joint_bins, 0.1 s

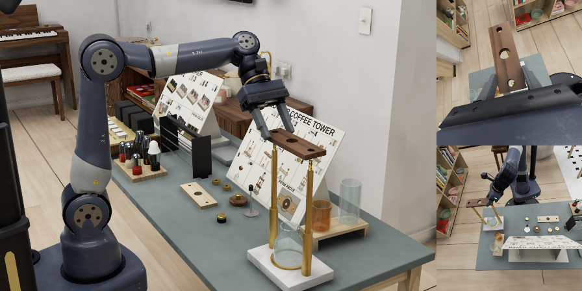R joints 25 16 70 -41 85 79, 396 -321 341, -16 -65 -74, -97 24 -1, 55. Torso joints 363. Base. Camera -497 -1098 762, 63 69 -36, 73 -68 -2

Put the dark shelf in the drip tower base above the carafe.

128 128 129 128 127 129 105 128 128 128 128
